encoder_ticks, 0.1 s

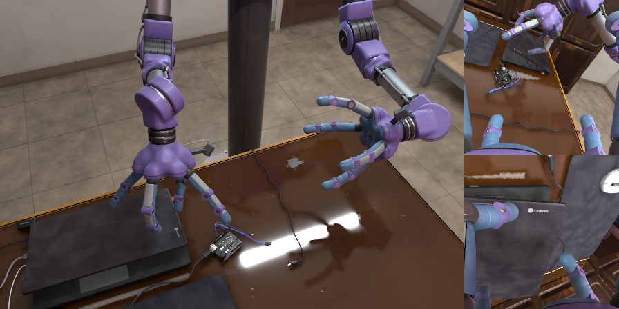R joints 23 11 90 39 -103 61, 716 -358 127, 47 -8 -88, 76 -47 45, 88, tips 0 -54 179, 141 0 161, 0 53 178, -141 0 161. L joints 30 4 64 -127 111 -144, 659 30 226, 2 -100 -7, -38 -7 92, 195, tips 0 110 179, 110 0 179, 0 -109 179, -110 0 179. Camera 1271 -326 904, -67 14 -73, 20 98 1
2310,2178,3077,2494,874,2741,88,0,-54,179,141,0,161,0,53,178,-141,0,161,2390,2091,2772,608,3306,406,195,0,110,179,110,0,179,0,-109,179,-110,0,179

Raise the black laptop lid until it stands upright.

2225,2218,3191,2495,965,2740,90,0,-55,179,146,0,157,0,55,178,-146,0,157,2390,2091,2773,608,3305,407,195,0,110,179,110,0,179,0,-110,179,-110,0,179
